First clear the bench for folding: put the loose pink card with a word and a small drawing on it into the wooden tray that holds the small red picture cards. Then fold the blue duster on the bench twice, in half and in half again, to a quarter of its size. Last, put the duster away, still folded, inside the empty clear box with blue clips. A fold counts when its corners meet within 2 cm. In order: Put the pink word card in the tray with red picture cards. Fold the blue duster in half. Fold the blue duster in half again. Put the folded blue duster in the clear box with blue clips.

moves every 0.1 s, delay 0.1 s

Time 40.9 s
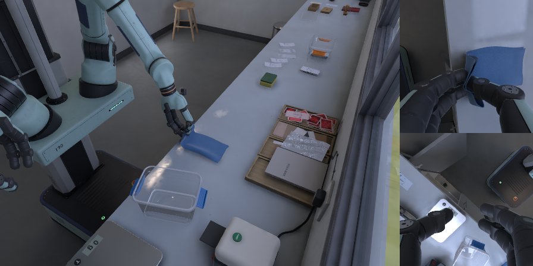C541 R393617350500600500482500598044t500466676i515532678m485532678e322530400 L484679456529594482582466453000t500510677i515494679m485492678e412542478

L514486492505500509500i500512495m500510496e490523469
L516490493507500512500t500485493m500510495e508522478
L518489491508500514500t500484493i500513494m500511495
L519487489509500515500t500484492i500514494
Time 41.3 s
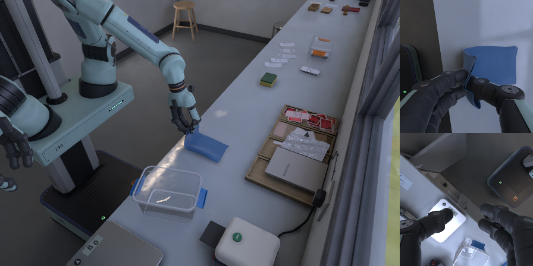C541 R393617350500600500482500598044t500466676i515532678m485532678e322530400 L490673453518598489585479451000t500510677i515494679m485492678e406552464

L520486489509500515500m500511495
L518489491508499514500
L510494495
L503498498501500503500
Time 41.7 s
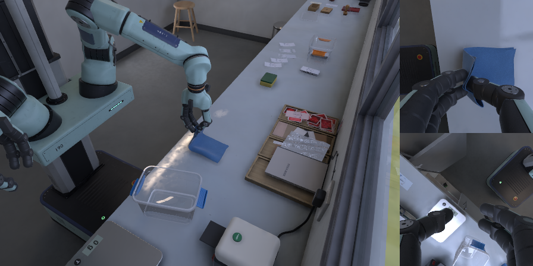C541 R393617350500600500482500598044t500466676i515532678m485532678e322530401 L497668448497600503587504450000t500510677i515494679m485493678e419562460

hold
hold
hold
L513505493501500503500
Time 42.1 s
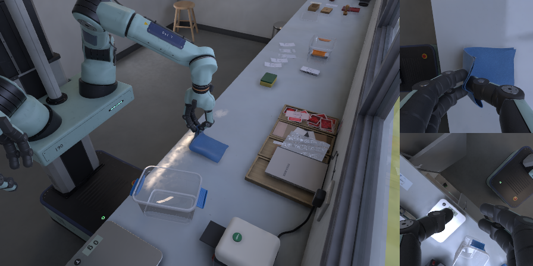C541 R393617350500600500482500598044t500466676i515532678m485532678e322530400 L498667448494600504586507450000t500510677i515494679m485493678e422563460

L525511486503500507500
L531516484505500508500
L528516485504500507500
L524515487503500506500
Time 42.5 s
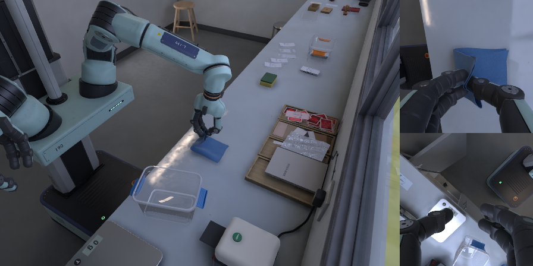C541 R393617350500600500482500598044t500466676i515532678m485532678e322530401 L506671443487599508586516451000t500510677i515494679m485493678e434573459

L522518489502500504500
L520521489501500503500
L519521489501500503500
L514516492
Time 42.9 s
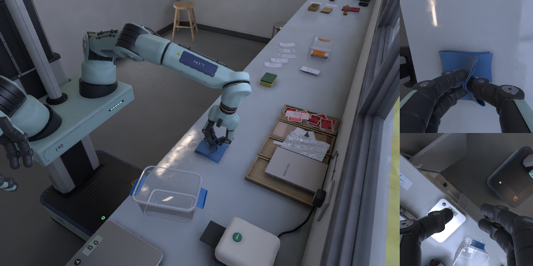C541 R393617350500600500482500598044t500466676i515532678m485532678e322530401 L516678438479597513584524452000t500510677i515494679m485493678e449589460

L507509497
hold
hold
hold
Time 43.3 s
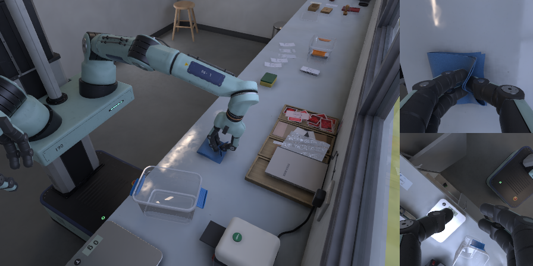C541 R393617350500600500482500598044t500466676i515532678m485532678e322530400 L519683436478597513584526452000t500510677i515494679m485493678e455597462

hold
hold
L502496499500502500500
L504494498500504500500
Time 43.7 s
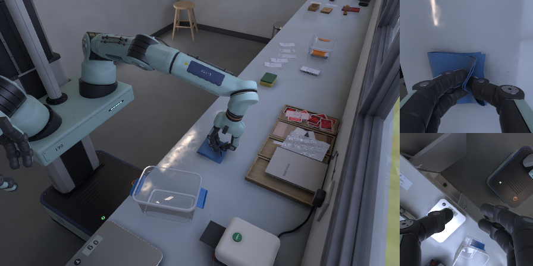C541 R393617350500600500482500598044t500466676i515532678m485532678e322530400 L519683436478597513584526452000t500510677i515494679m485493678e455597462

L505496498500505500500
L504499499500504500500
L503503499
L502504499500501500500
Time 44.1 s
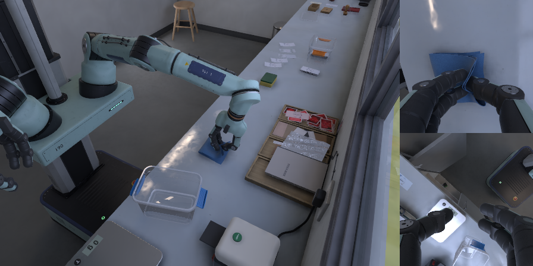C541 R393617350500600500482500598044t500466676i515532678m485532678e322530400 L521681436479597514581526447000t500510677i515494679m485493678e456599463

hold
L500501500
hold
hold
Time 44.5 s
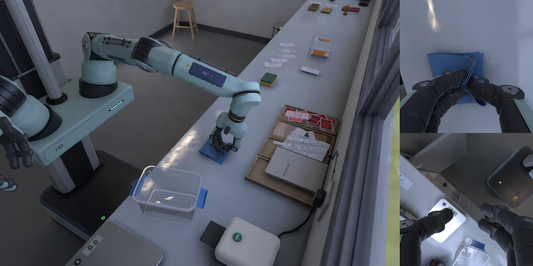C541 R393617350500600500482500598044t500466676i515532678m485532678e322530400 L521682435479597515580526446000t500510677i515494679m485493678e457600463

Li500513494
L500501500t500494496i500503497m500502498
Lt500513499i500485499m500485500
Lt500525499i500473499m500475500
Lt500528500i500473500m500473500
Lt500517500i500481500m500482500
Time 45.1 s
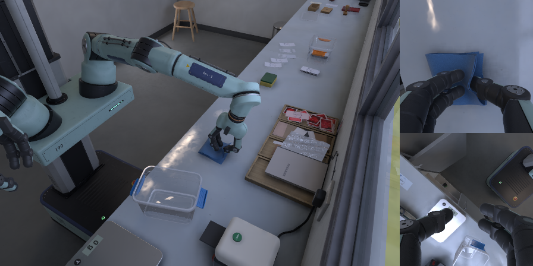C541 R393617350500600500482500598044t500466676i515532678m485532678e322530400 L521683435479597515580526446015t500520676i515483678m485482678e457600463

L502499499499500499500i500492500m500492500
L504498498498500497500t500504501
L508498496496500494500
L511497494494500491500
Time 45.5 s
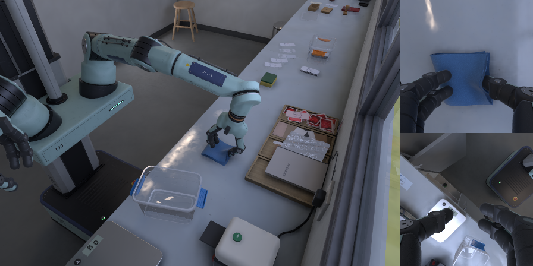C541 R393617350500600500482500598044t500466676i515532678m485532678e322530400 L522682435481597513581523446049t500536676i515465678m485465678e456599463

L514496492493500489500t500500501
L515494491492500488500t500499500
L514488493493500490500
L509481496496500493500
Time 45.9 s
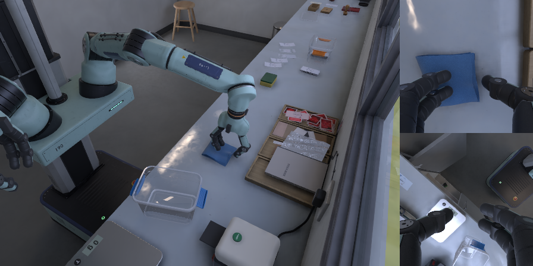C541 R393617350500600500482500598044t500466676i515532678m485532678e322530400 L528681431495600503583506444051t500538677i515465678m485465678e451591461

L494478503499499497500
L478480511501497501500
L468488516502497503500
L465499518502497504500
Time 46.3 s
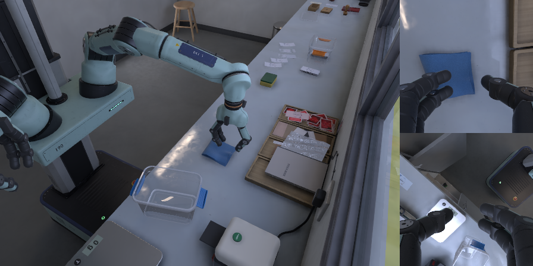C541 R393617350500600500482500598044t500466676i515532678m485532678e322530400 L526673433500600500584500446050t500537677i515465678m485465678e445582461

L464506519502497504500
L466507518503497504500
L478504511
hold
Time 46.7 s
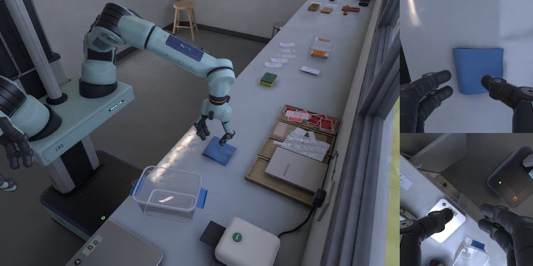C541 R393617350500600500482500598044t500466676i515532678m485532678e322530400 L511674440495600502586505450050t500537677i515465678m485465678e435572460

hold
hold
L500509500
L501519501
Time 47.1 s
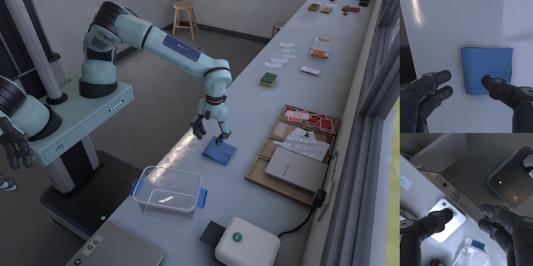C541 R393617350500600500482500598044t500466676i515532678m485532678e322530400 L509674441494600503586507450050t500537677i515465678m485465678e434572459

L501522501
L501518501
L499513500
L499510501
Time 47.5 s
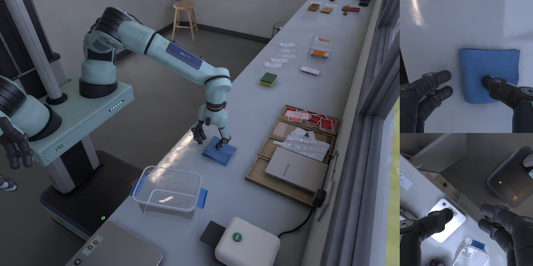C541 R393617350500600500482500598044t500466676i515532678m485532678e322530400 L510682441494600504586507450050t500537677i515465678m485465678e435576458

L493506504
L486504508
L478503512e484490497
L474503515
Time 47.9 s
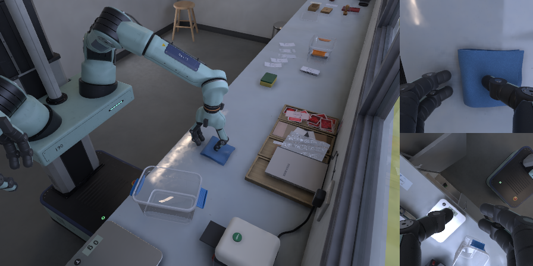C541 R393617350500600500482500598044t500466676i515532678m485532678e322530400 L507684443495600503586506450051t500538676i515465678m485465678e433574457

L470503517
L468503518
L467503519t500498500
L468503519
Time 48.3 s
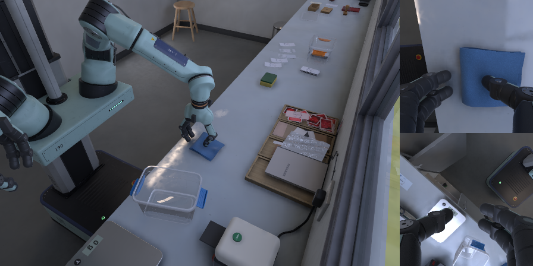C541 R393617350500600500482500598044t500466676i515532678m485532678e322530400 L496684449496600502587505450051t500538676i515465678m485465678e425567458

L469503518t500498501
L472503517
L476503514
L480504511501500501500
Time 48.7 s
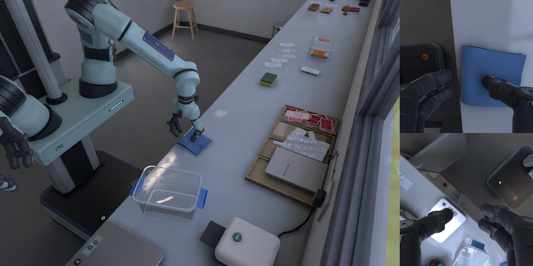C541 R393617350500600500482500598044t500466676i515532678m485532678e322530400 L484684456496600502587505450050t500537677i515465678m485465678e417560460

L487505507498500496500t500498500
L493507503494500491500
L496508502492500487500
L497507502492500486500
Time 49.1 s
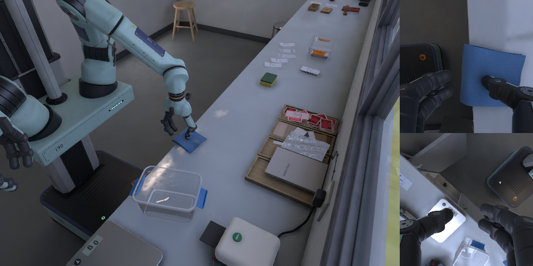C541 R393617350500600500482500598044t500466676i515532678m485532678e322530400 L479685459504600498587496450050t500537677i515465678m485465678e411555463

L498506501494500489500
L499504500497500493500
L499503501498500495500
L500503499497500496500e510492514
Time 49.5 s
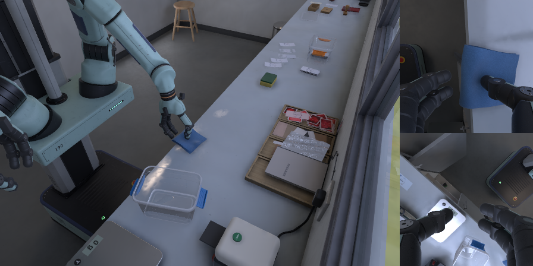C541 R393617350500600500482500598044t500466676i515532678m485532678e322530400 L478687459520597488584477452048t500536677i515465678m485465678e411548470

L501502498496500496500t500501500e513492515
L500503500497500495500
L498503503498500496500e509495511
L496504503498500497500t500501500e499500500
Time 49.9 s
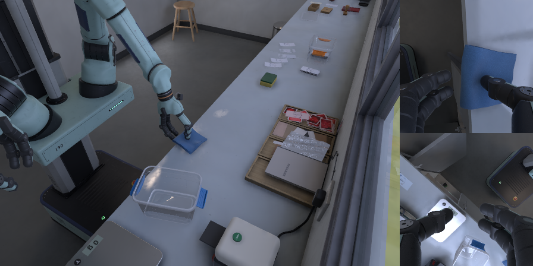C541 R393617350500600500482500598044t500466676i515532678m485532678e322530400 L479688459527595484582469453049t500536677i515465678m485465678e416545476

L498503501498500496500e491505489
L500503500498500494500e487508483
L501503500497500494500
L501503501497500495500
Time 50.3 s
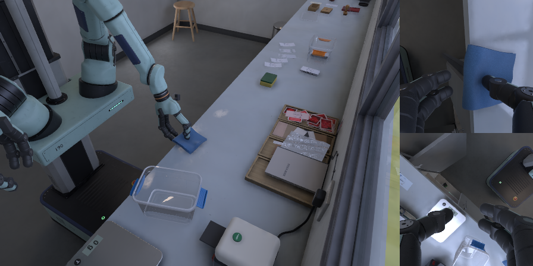C541 R393617350500600500482500598044t500466676i515532678m485532678e322530400 L478689459533592481580462454051t500538677i515465678m485465678e413546474

L501503500496500494500
L501504499494500490500e472528464
L502504499493500487500e472535462
L502502499495500490500t500499499e482527474
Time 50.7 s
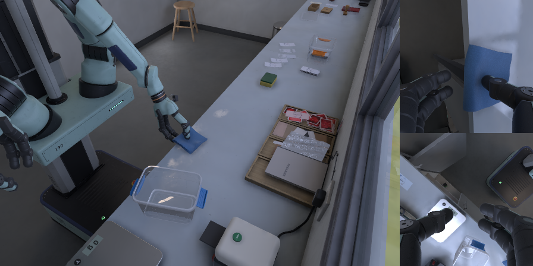C541 R393617350500600500482500598044t500466676i515532678m485532678e322530400 L478690459542587475576451457050t500537677i515465678m485465678e404554461

hold
Lt500499500
Lt500500501
L500500500
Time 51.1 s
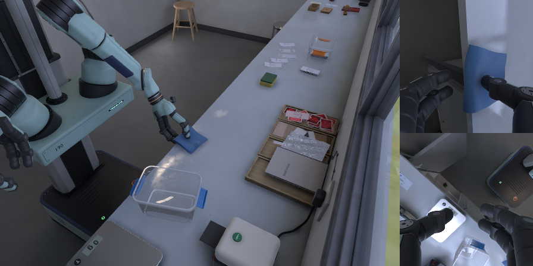C541 R393617350500600500482500598044t500466676i515532678m485532678e322530400 L479690459550582472571443459049t500536676i515465678m485465678e399561455

hold
L500500500500501500500t500497500i500503500m500503500
L501499500500502500500t500494499i500504500m500504500
L501499501500503500500i500504500m500504500
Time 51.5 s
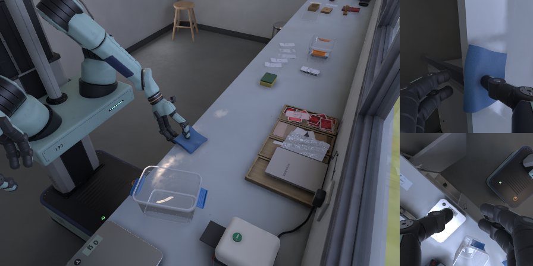C541 R393617350500600500482500598044t500466676i515532678m485532678e322530400 L479690459549582471571443458047t500535677i515466678m485466678e399561455

L501499501500504500500t500495500i500504500m500504500
L501498501500504500500t500496500i500504500m500504500
L502498501500504500500t500496500i500504500m500504500
L502498501500504500500t500495500i500504500m500504500
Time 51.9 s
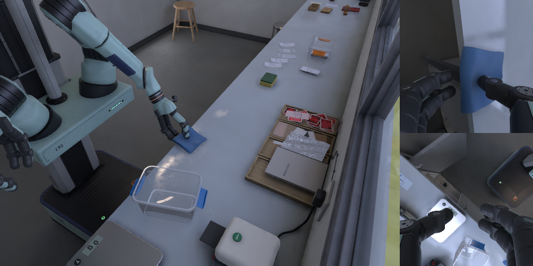C541 R393617350500600500482500598044t500466676i515532678m485532678e322530400 L479689459548582469568443455037t500530677i515471678m485471678e401560456

L501498501499505500500t500495500i500504500m500504500
L500497501t500495500i500504500m500504500
L499498501500502500500t500495500i500504500m500504500
L499498501t500495500i500504500m500504500
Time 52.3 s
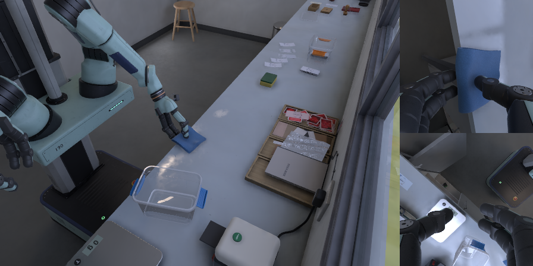C541 R393617350500600500482500598044t500466676i515532678m485532678e322530400 L480688460546582465566442451026t500524676i515475678m485475678e404559457

L499498501t500495500i500504500m500504500
L499497501t500495500i500504500m500504500
L499497501t500495500i500504500m500504500
L499498501t500495500i500504500m500504500
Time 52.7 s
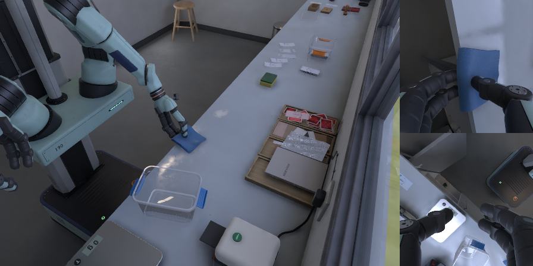C541 R393617350500600500482500598044t500466676i515532678m485532678e322530400 L479687460546582465565442451016t500518677i515480678m485480678e404558458

L499499500t500495500i500504500m500504500
L499499500t500495500i500504500m500504500
Lt500495500i500504500m500504500
Lt500495500i500505500m500504500
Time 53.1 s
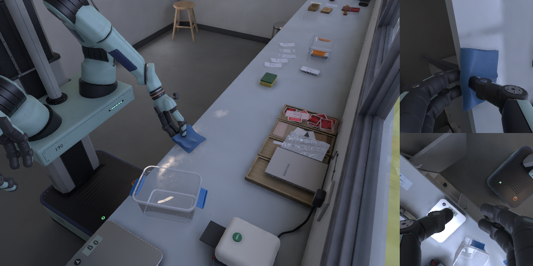C541 R393617350500600500482500598044t500466676i515532678m485532678e322530400 L479687460546582465565442451007t500513677i515484678m485484678e403557459

Lt500494499i500505500m500505500
L500493499501498501500t500499499i500506500m500505500
L501479497502495503500i500507499m500506500
L502469496502494504500i500503499m500507499e489461540
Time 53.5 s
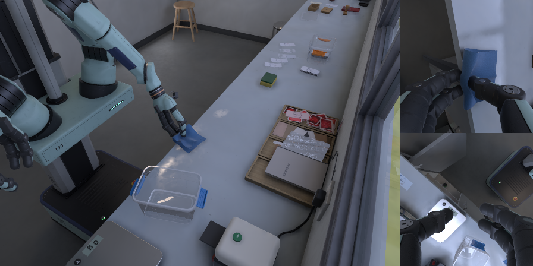C541 R393617350500600500482500598044t500466676i515532678m485532678e322530400 L479685460546583467567444451005t500513678i515485680m485486679e403555460

L502468495502493504500m500507499e492463544
L502472493503494504500m500508499e500466547
L502473489503495503500m500507499
L502474486502496502500t500496498i500504498m500503498
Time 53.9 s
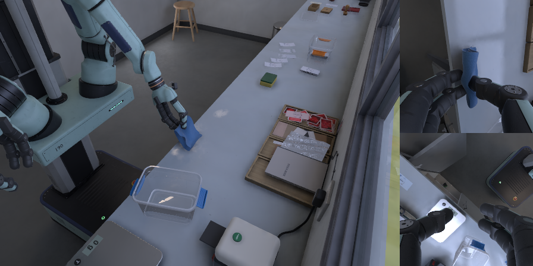C541 R393617350500600500482500598044t500466676i515532678m485532678e322530400 L479672457543586474574449456003t500514677i515486679m485491679e400540478

L502475483501496502500t500491496i500509497m500506496
L502473479501496502500t500485494i500512495m500510495e529484552
L502470474501496502500t500484493i500513495m500512495e525491542
L500468471501496502500e519496529
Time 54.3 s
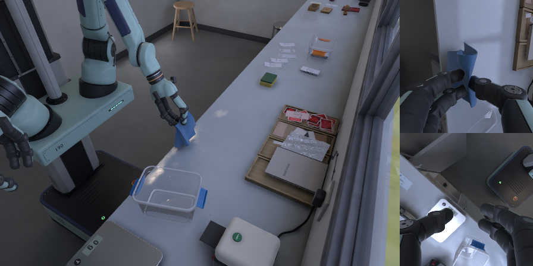C541 R393617350500600500482500598044t500466676i515532678m485532678e322530400 L480660449543588478578452460000t500512677i515488678m485492678e409530501

L500466467501496502500e513499516
L500465464501496503500e509501505
L499466462501496503500e509503498
L499468460501495502500e513506492
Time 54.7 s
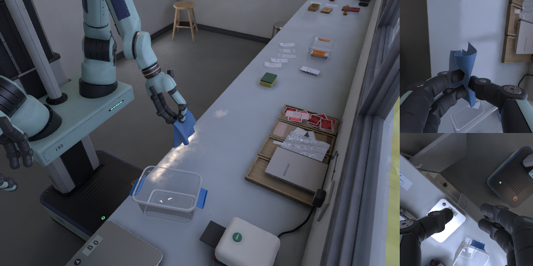C541 R393617350500600500482500598044t500466676i515532678m485532678e322530400 L480646435541589481582455464000t500512677i515489678m485492678e415530509

L499474456501495502500e517510484
L498482452501495503500e520514476
L496490450501495503500e521519469
L495497449501495502500e522523466
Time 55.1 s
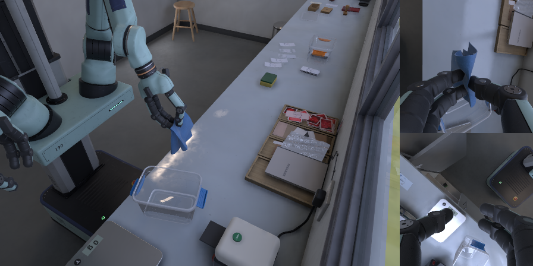C541 R393617350500600500482500598044t500466676i515532678m485532678e322530400 L479636416538591486586459470000t500512677i515489678m485492678e422534502

L495502449500496502500e522527463
L495504449500496502500e521531462
L494505448500496502500e520536460
L494505449500496502500e517539459
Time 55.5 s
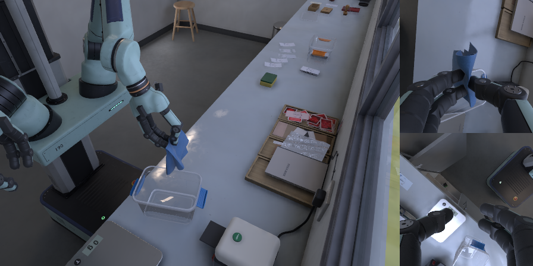C541 R393617350500600500482500598044t500466676i515532678m485532678e322530401 L476636394536593490589463475000t500512676i515489678m485492678e431545486

L495505454500496502500e513540460
L495504458500496501500e508540462
L497503471500497500500e503530474
L499501488499499500500
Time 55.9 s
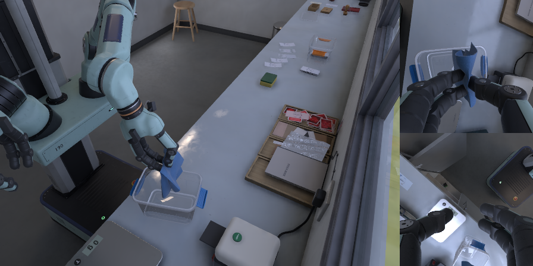C541 R393617350500600500482500598044t500466676i515532678m485532678e322530400 L474638375533594494592466480000t500512676i515489678m485492678e437563469

hold
hold
L500500500
hold
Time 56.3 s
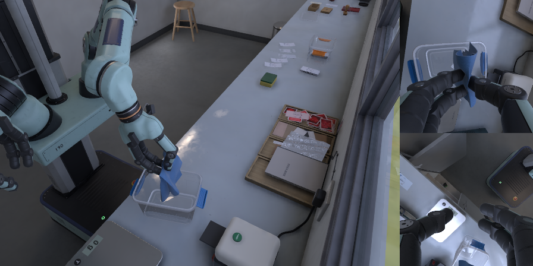C541 R393617350500600500482500598044t500466676i515532678m485532678e322530400 L474638374533594493592466481000t500512676i515489678m485492678e437566466

hold
hold
hold
hold
hold
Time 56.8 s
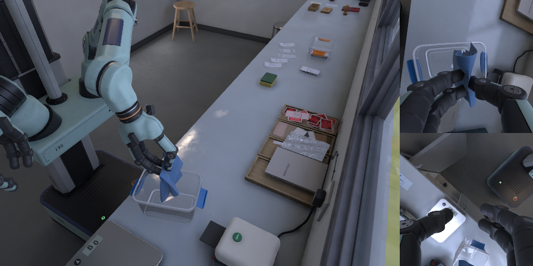C541 R393617350500600500482500598044t500466676i515532678m485532678e322530400 L474639374533594493592466481000t500512676i515489678m485492678e437566466

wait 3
L500501500
L502510498500499500500e504508496
L505520495e509515494
L508528493500499499500e509518492
L511530493500500498500
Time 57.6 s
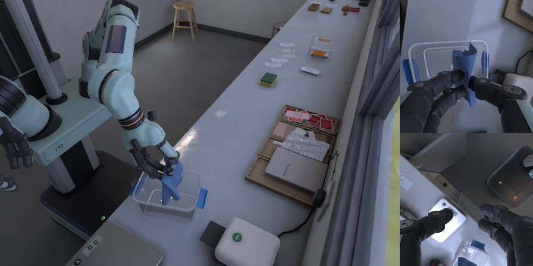C541 R393617350500600500482500598044t500466676i515532678m485532678e322530400 L475644372534594493592466482000t500512676i515489678m485492678e439569465

L514533496499500496500
L517533498498500494500
L519530500498500493500
L520524501498500493500
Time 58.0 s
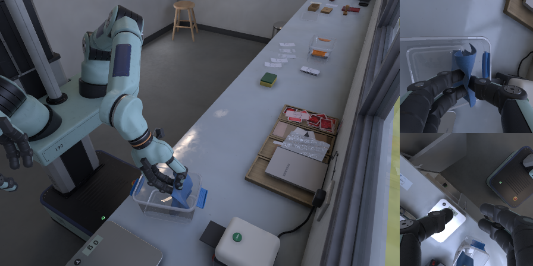C541 R393617350500600500482500598044t500466676i515532678m485532678e322530400 L482658371540592492590460482000t500512676i515489678m485492678e441575462

L515517501499500495500
L507513502500501499500
L494511503500501503500
L484512504501500508500
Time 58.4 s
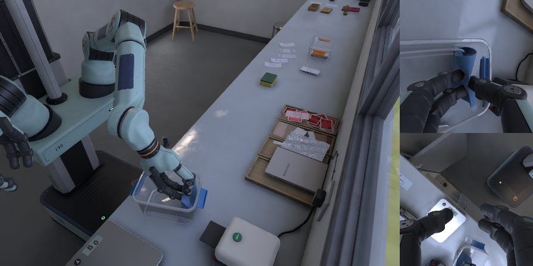C541 R393617350500600500482500598044t500466676i515532678m485532678e322530400 L487665371544590492588456482000t500512677i515489678m485492678e443578461

L478515504502500512500
L478519504503500515500
L480522504503500516500
L484521503503500516500e515526498
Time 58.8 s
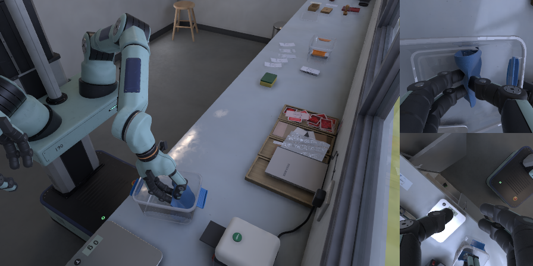C541 R393617350500600500482500598044t500466676i515532678m485532678e322530400 L478672373527596494594472481000t500512676i515489678m485492678e446581462

L489519503503500516500e517531497
L495516502503500514500e515533497
L498509501502500509500e509523498
hold
